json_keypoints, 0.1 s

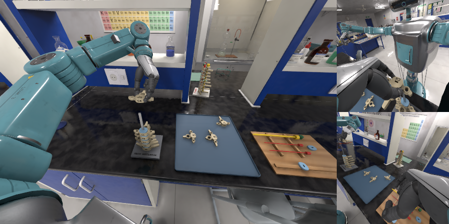R 500 -402 324, -27 39 -88, 82 57 0, 28, tips 16 17 106, 16 76 107, 6 44 74. L 403 256 317, -48 14 -87, 28 96 0, 19, tips 15 -23 125, 16 -70 125, 6 -45 63. Base. Head 23 40. Camera 128 35 527, 71 30 -64, 40 -92 0
{"right": {"points": [531.9, -448.6, 430.3, 480.4, -416.1, 324.2, 519.4, -388.7, 324.4], "thumb": [16.2, 17.4, 106.4], "index": [16.3, 76.3, 107.2], "middle": [6.3, 43.6, 73.9]}, "left": {"points": [460.7, 239.7, 420.6, 408.6, 275.4, 316.6, 397.5, 237.5, 316.7], "thumb": [15.4, -22.9, 124.6], "index": [15.7, -69.5, 125.5], "middle": [6.2, -45.2, 63.0]}, "base": [0.0, 0.0, 0.000], "head": [0.407, 0.693]}

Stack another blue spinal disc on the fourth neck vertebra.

{"right": {"points": [533.4, -449.9, 429.2, 481.5, -417.4, 323.2, 520.6, -389.9, 323.3], "thumb": [15.5, 16.7, 106.1], "index": [16.2, 76.9, 107.2], "middle": [6.3, 43.7, 73.7]}, "left": {"points": [461.7, 238.2, 420.5, 407.5, 266.6, 316.6, 400.7, 243.4, 316.6], "thumb": [16.6, -34.6, 122.5], "index": [16.9, -59.1, 123.3], "middle": [6.2, -45.3, 63.1]}, "base": [-1.5, 12.9, -0.030]}
